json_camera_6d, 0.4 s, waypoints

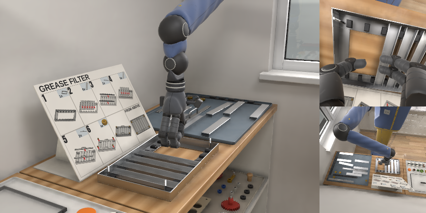R 49 119 1165, 0 96 28, -35 26 -90, 30, tips 0 -27 159, 15 26 160, -15 26 160. Base. Camera 488, -1 -96 -28
{"arm": {"position": [0.049, 0.119, 1.165], "rotation": [0.935, 0.099, -0.340, -0.354, 0.264, -0.897], "gripper": 0.030, "thumb": [0.000, -0.027, 0.159], "index": [0.015, 0.026, 0.160], "middle": [-0.015, 0.026, 0.160]}, "base": [0.000, 0.000, 0.000]}

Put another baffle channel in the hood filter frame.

{"arm": {"position": [0.075, 0.089, 1.256], "rotation": [0.997, -0.029, 0.066, 0.072, 0.280, -0.957], "gripper": 0.031, "thumb": [0.000, -0.027, 0.158], "index": [0.015, 0.025, 0.160], "middle": [-0.015, 0.025, 0.160]}, "base": [0.000, 0.000, 0.000]}
